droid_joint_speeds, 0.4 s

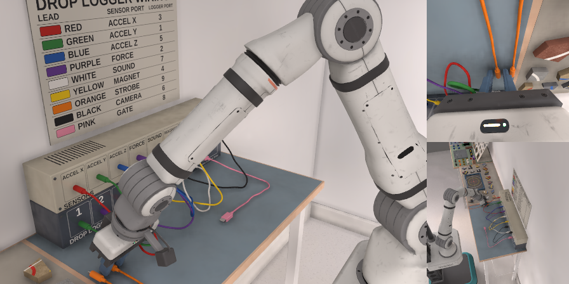R joints -48 25 110 -42 31 81, 496 364 835, 48 1 -88, -1 100 0, 22. Torso joints 350. Camera -14 752 1340, 54 -75 -39, -81 -58 0

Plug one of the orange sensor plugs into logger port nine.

[0.00, 0.01, -0.01, 0.00, 0.00, 0.00, 1.00, 0.000]
